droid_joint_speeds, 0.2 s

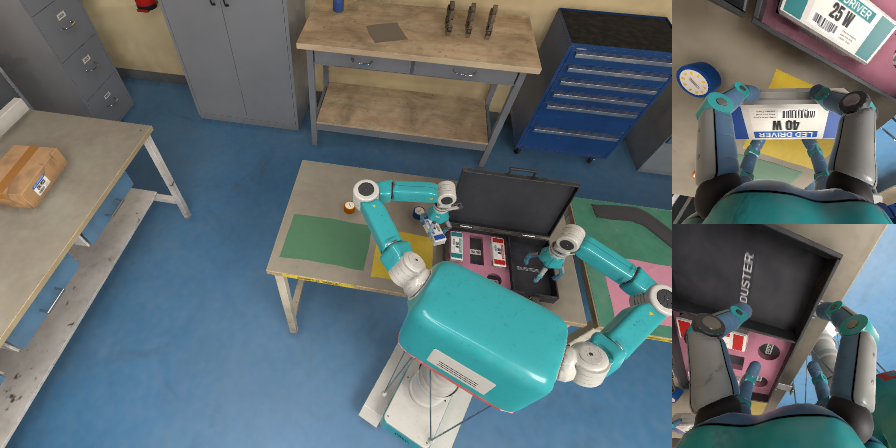R joints 88 47 -62 112 97 -98 -92, 401 -120 147, 0 0 -100, -100 7 0, 90, tips 0 -52 123, 52 0 123, 0 52 123, -52 0 123. L joints 72 77 -57 124 -83 93 -25, 386 295 115, 0 0 -100, 5 -100 0, 73, tips 0 44 123, 42 0 123, 0 -42 123, -40 0 123. Torso joints 356. Base. Camera -564 162 1360, 49 31 -82, 54 -84 1

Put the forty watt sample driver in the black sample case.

[0.00, 0.00, 0.00, 0.00, 0.00, 0.00, 0.00, 0.29, 0.000, 0.000, 0.000, 0.000, 0.000, 0.000, 0.000, 0.000, 0.000, 0.000, 0.000, 0.000, 0.27, -0.75, -0.14, 0.01, -0.12, 0.13, 0.00, 0.54, 0.000, 0.000, 0.000, 0.000, 0.000, 0.000, 0.000, 0.000, 0.005, 0.000, 0.000, 0.000, 0.002, 0.000, 0.000, 0.00]
